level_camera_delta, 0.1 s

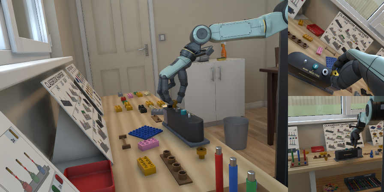R 99 207 845, 0 100 0, -98 0 -19, 16, tips 21 40 148, 31 74 149, 8 76 149, -13 52 67. Base. Camera 325, -2 21 98, 100 9 0

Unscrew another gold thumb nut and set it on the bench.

R499499501500477500486t502534485i497485495m499484493r500500500
